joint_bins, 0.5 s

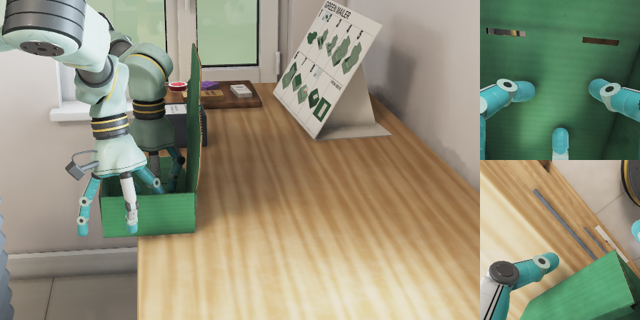R joints 99 27 -125 113 99 -80 6, 462 -164 820, 14 -16 -98, -27 94 -19, 102, tips 0 -10 147, 70 43 147, -76 39 145. L joints 70 16 -84 87 -144 109 71, 505 33 796, 1 0 -100, 82 57 1, 60, tips 0 40 146, 31 -18 145, -33 -19 145. Torso joints 338. Base. Camera 495 -1341 1355, 12 93 -34, 99 -13 0

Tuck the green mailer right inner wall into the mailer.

126 128 129 123 125 123 78 155 128 128 128 128 128 128 130 127 129 128 128 128 128 128 128 128 127 128 128 128 128 128 128 128 128 128 128 128 128 128
